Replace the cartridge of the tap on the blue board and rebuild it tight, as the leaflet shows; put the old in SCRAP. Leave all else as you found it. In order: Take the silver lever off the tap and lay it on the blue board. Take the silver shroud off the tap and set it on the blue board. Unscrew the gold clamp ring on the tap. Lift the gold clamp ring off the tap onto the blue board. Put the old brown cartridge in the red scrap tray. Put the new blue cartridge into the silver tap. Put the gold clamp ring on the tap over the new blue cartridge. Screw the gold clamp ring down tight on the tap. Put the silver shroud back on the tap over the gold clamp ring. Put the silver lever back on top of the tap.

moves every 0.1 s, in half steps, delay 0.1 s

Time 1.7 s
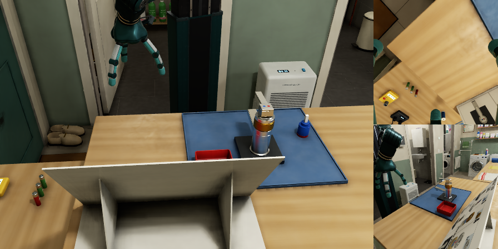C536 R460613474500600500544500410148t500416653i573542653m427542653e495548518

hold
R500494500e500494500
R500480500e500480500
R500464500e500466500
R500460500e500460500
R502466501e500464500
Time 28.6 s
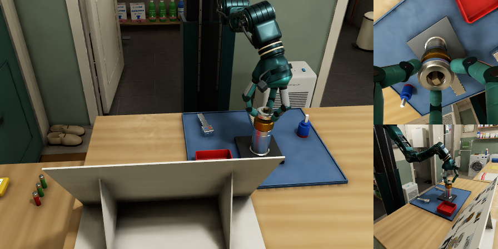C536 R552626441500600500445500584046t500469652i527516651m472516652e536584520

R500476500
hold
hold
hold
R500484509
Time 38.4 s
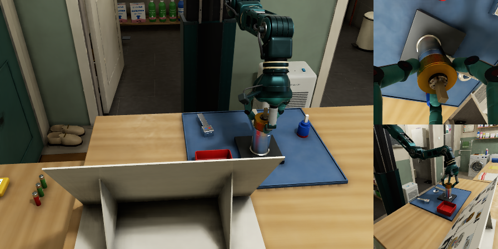C536 R552634440500598520501480598051t500467651i530517653m471517652e541576511

R497500501500584500500t500492501i506503500m494504500
R497500501500602500500
R499500502500610500500t500497501
R499500502500612500500i501500500
R499500502500614500500
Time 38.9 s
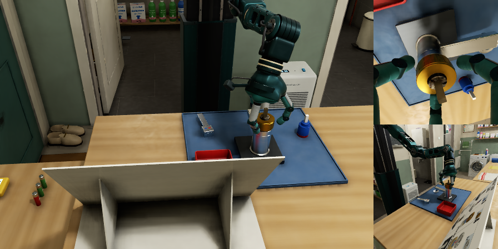C536 R552634441514598514569480570065t500459652i536521652m465520652e543573510

R499500502502616501500
R499500502502616501500
R499498502500614500500
R501498503500614500500
R501498503500614500500
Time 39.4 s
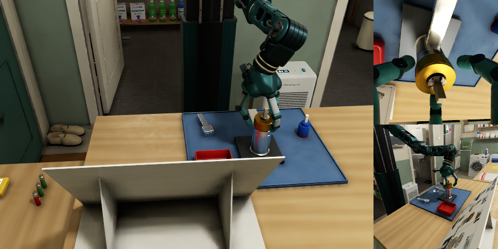C536 R552634441520598494594480473066t500459653i536521652m465520652e544566504

R501498503502616501500
R502500501502616501500
R503498499500614500500
R500500500500614500500
R500500500501614498500
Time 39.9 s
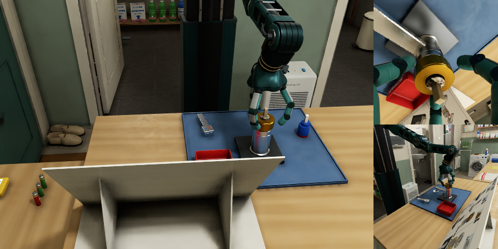C536 R553634441504598480522480404066t500459653i536521652m465520652e543557498

R500498500499616497500
R500500500500616500500
R501502498500614500500
R502500496498614499500
R501502498498616499500
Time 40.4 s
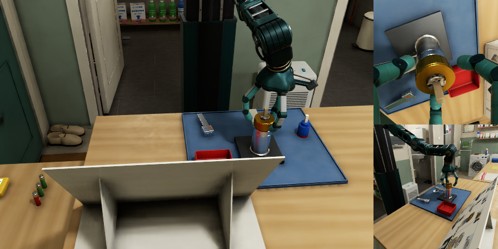C536 R552634440484598487427480435066t500459653i536521652m465520652e540563501

R501500498500616500500
R498500499501614498500
R498500499498614499500
R498500499500614500500
R501500498500610500500
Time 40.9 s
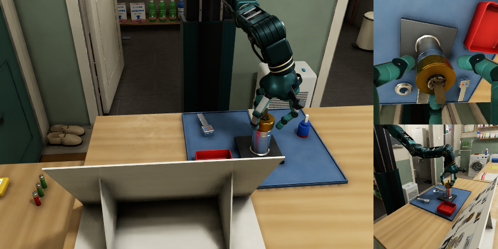C536 R552634440481598507408480533066t500459653i536521652m465520652e538572508

R501500498500602500500
R500500500499584502500
R500500500497564501500
R500502500498536499500
R500500500500512500500
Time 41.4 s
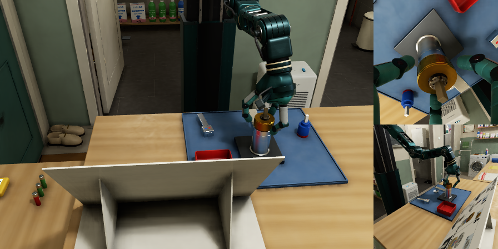C536 R552634440493598519464480591066t500459653i536521652m465520652e540576511

hold
hold
R501500503t500503500i498499500m502499500
Rt500509500i493496500m507496500
R499500502t500512500i490494500m510494500
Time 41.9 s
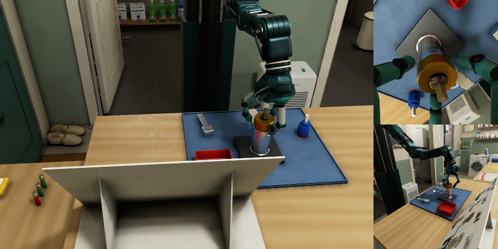C536 R552634441494598519469480593064t500460653i535520652m465520652e540576511

Rt500512500i490494500m510494500
Rt500501499i497498500m500500501
R500502500502496501500t500513495i485491494m514492494
R499502502502476501500t500525488i470483484m529483484
R502500501500450500500t500534483i461477474m539478474
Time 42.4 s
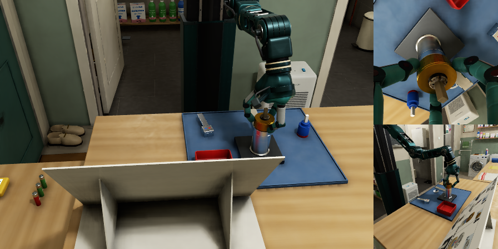C536 R552634441493598519466479592049t500468652i529517653m472516652e540576511

R501500503500424500500i462478475
R501498503500404500500t500532484m537479476
R499498502500392500500
R499498502500386500500t500531485
R498498504502384501500
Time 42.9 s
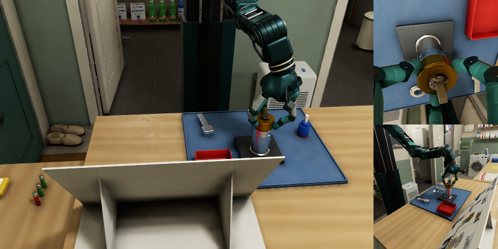C536 R552634441481598507410480538047t500469651i528516652m472516651e539574509

R498498504502382501500
R497498501502382501500
R497498501502384501500
R497498501500384500500
R496498498500384500500
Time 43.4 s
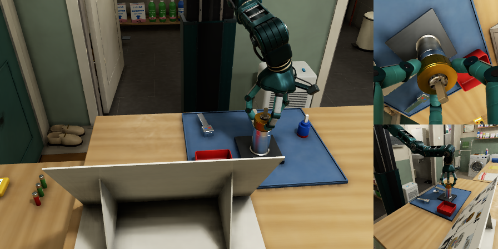C536 R552634441485598487424480438047t500469651i528516652m472516651e539566503

R496498498501382503500
R496498498499382502500
R497498496499384502500
R497498496499384502500
R500498496499382502500
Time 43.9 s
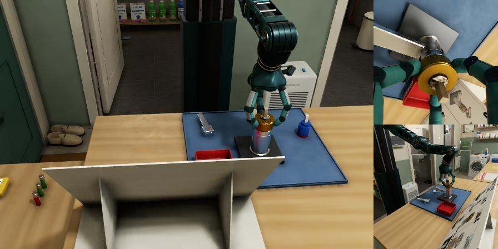C536 R552634441505598481518480404047t500469651i528516652m472516651e542559499

R500498496497382501500
R500498496497382501500
R502498496497382501500
R503498495497382501500
R505498496497382501500
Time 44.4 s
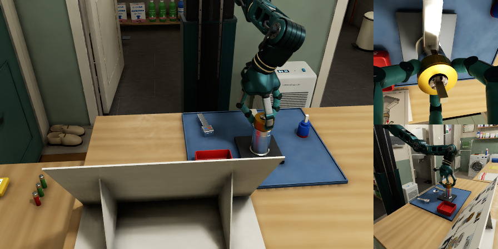C536 R551634441520598495594480471047t500470651i528516652m472516651e544564502

R504498497496382500500
R505498498496382498500
R505498498498382499500
R504498500498382499500
R504498500498388499500
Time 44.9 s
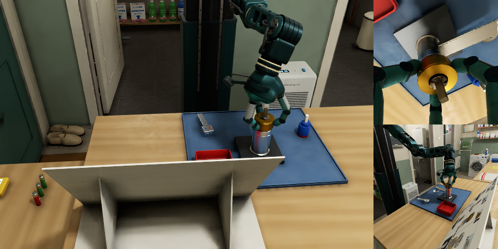C536 R552634441514598515569479570047t500470651i528516652m472516651e543572508

R504498502498398499500
R504498502498416499500
R504498502499438497500
R502498501499466497500
hold
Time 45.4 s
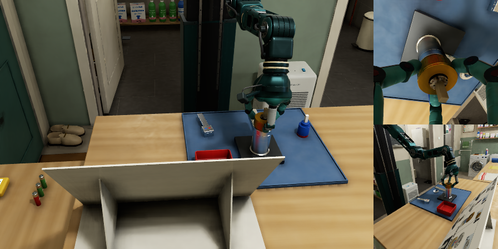C536 R552634440500598520501480598047t500470651i528516652m472516651e541575511

hold
Rt500523491i470483484m530483484
Rt500508497i489494496m511494496
Rt500499500i500500501m500500501
R499498502500504500500t500499500i501500500m499500500
R499498502500528500500t500498500i501501500m499501500
R499500502500556500500i501501499m499501499
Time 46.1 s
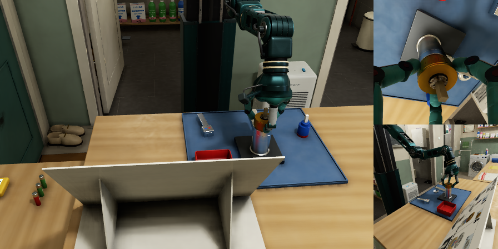C536 R552633440500598520500480598051t500468652i530517653m470517653e541576511

R498500504500582500500t500495500i504502500m496502500
R498500504502600501500t500493500i506503500m495503500
R499500502500612500500t500492500i505503500
R497500501500614500500t500496500i503501500
R497500501500614500500
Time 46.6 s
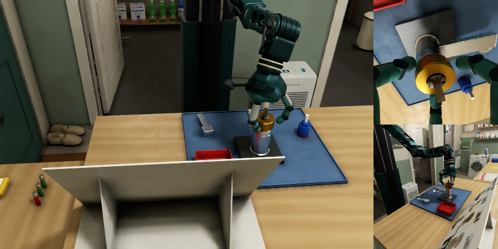C536 R552633441515598514569480570064t500460652i535520652m466520652e543573510

R499498502500614500500
R501498503502616501500
R501498503502616501500
R500500500500614500500
R502500501500614500500
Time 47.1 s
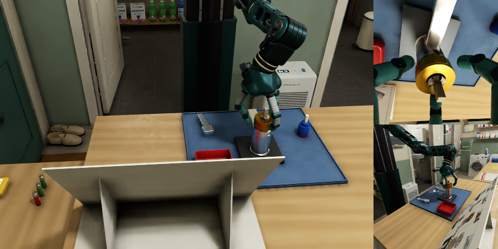C536 R552633441520598494594479473066t500458652i536521652m465520652e544566504

R502498501502614501500
R501498503502614501500
R499498502500614500500
R500500500500616500500
R501500498500616500500
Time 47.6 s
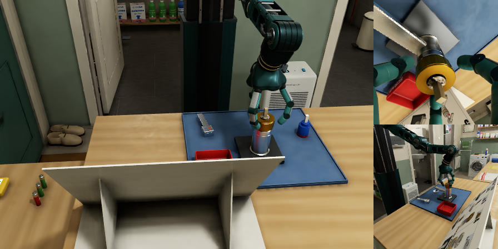C536 R552633441504598480522480405066t500458652i536521652m465520652e543559499

R503500499501614498500
R502502501499614497500
R500500500498616499500
R498500499500616500500
R499500497500614500500
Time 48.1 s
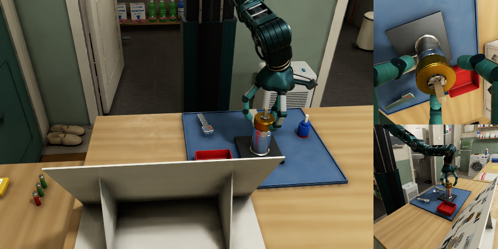C536 R552633441484598486427479435066t500458652i536521652m465520652e540565502

R501500498500614500500
R501502498498614499500
R499502497498614499500
R499500497500614500500
R499498497500610500500
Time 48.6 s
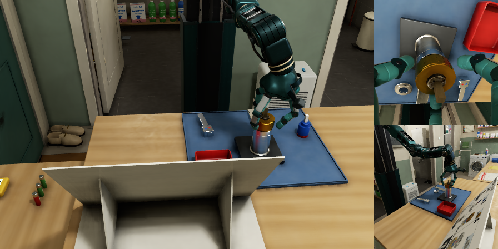C536 R552634441481598507408479533066t500458652i536521652m465520652e538573508

R500500500498604499500
R500500500498586499500
R501500498500564500500
R500500500499534502500
R500500500499512502500
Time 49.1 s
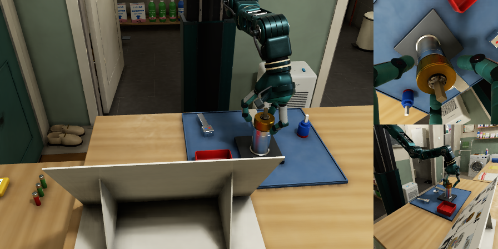C536 R552633440493598519464480591066t500458652i536521652m465520652e540575511

hold
hold
R499498502500498500500t500502500i498499500m502499500
R498498504500496500500t500507500i493496500m507496500
Rt500511500i490494500m510494500
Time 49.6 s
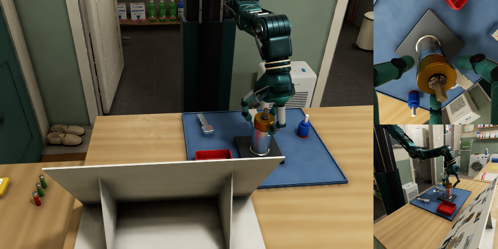C536 R552633440494598519469480593066t500459652i536521652m465520652e540576511

R500500500500500500500t500511500i490494500m510494500
Rt500501500i497498500m500500501
R500500500500496500500t500510497i487492495m515491494
R502500501502476501500t500523490i472484484m530483483
R502500501502452501500t500532484i463478475m539477473
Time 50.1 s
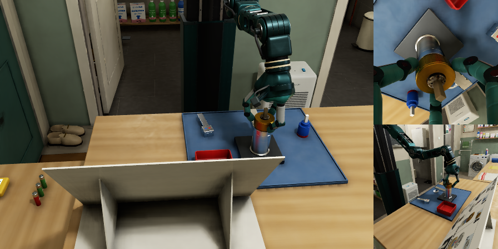C536 R552633441493598519467480592051t500465652i528516653m471517653e540576512

R502500501501424498500i464479476m537478475
R503498504501402498500t500530486
R503498504500392500500
R503498504500386500500
R501498503502384501500
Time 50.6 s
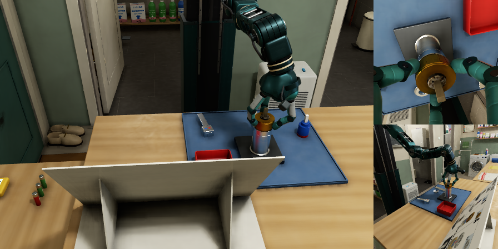C536 R552633441482598509414480547047t500467651i527516651m473516651e539574509

R500498504502382501500
R500498504502384501500
R498498504502384501500
R498498504500384500500
R498498504500384500500
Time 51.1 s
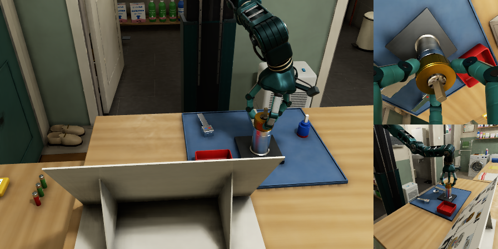C536 R552633441483598489418480446047t500468651i527516651m473516651e539566503

R496498503501384503500
R497498501501384503500
R497498501500382500500
R497498501500382500500
R496498498499384502500
